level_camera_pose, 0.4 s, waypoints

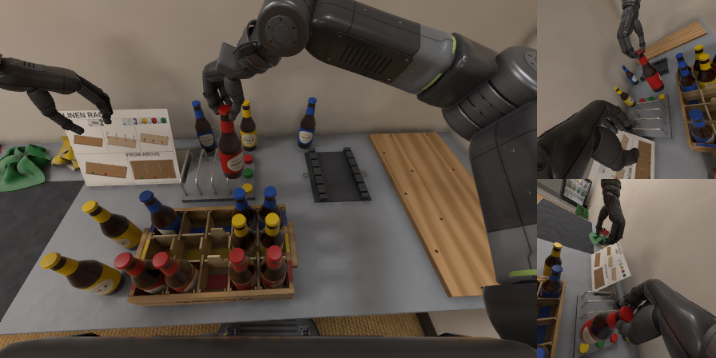R -90 266 386, -10 99 7, -84 -12 54, 19, tips 15 31 124, 21 66 125, 4 64 126, -13 59 121, -28 61 110. L -378 282 369, 7 100 5, -82 9 -57, 40, tips 15 -19 125, 21 -74 125, 4 -74 126, -13 -75 122, -28 -76 110. Base. Head 0 52. Camera 1426, 0 79 61, 100 0 0
R478566346490599507416488554019t500500500i500500500m500500500r500500500l500500500 L406570342507600505418509443040t500500500i500500500m500500500r500500500l500500500 B500500500 E500500

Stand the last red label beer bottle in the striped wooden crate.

R465566329488599503405487527004t500515496i500493498m500492497 Ll500501500 E499500
